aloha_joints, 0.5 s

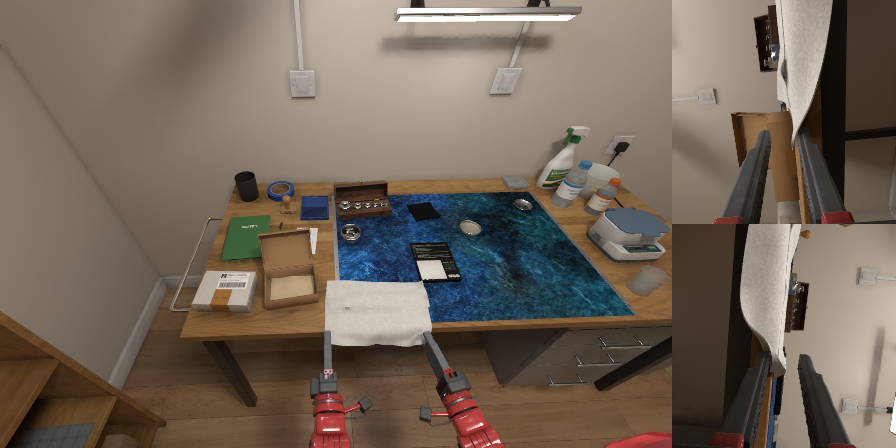R joints -3 -11 24 23 31 10 104, 501 -253 763, 98 21 -3, 3 1 100, 29. L joints 9 -11 -27 22 -65 12 97, 512 4 766, 100 0 -3, -3 0 -100, 26. Torso joints 630. Camera 164 -5 1502, 73 -3 -68, -4 -100 0
[0.161, -0.197, -0.473, 0.375, -1.143, 0.202, 1.694, 0.33, -0.051, -0.184, 0.417, 0.397, 0.533, 0.175, 1.822, 0.36, 0.630]

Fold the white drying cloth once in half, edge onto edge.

[0.216, -0.194, -0.449, 0.360, -1.118, 0.211, 1.680, 0.00, -0.248, -0.185, 0.459, 0.339, 0.538, 0.236, 1.958, 0.00, 0.630]
